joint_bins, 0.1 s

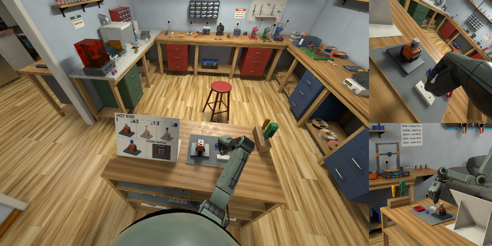R joints 44 22 88 26 -83 -43, 579 -337 86, 0 0 -100, 100 4 0, 1, tips 19 42 148, 22 70 150, 8 54 76, -14 52 68. Torso joints 723. Base. Camera 110 -14 865, 69 -12 -71, -17 -98 0

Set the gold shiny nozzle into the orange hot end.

128 133 126 133 119 119 0 128 126 128 128 130 128 128 128 128 128 128 128 128 128 128 128
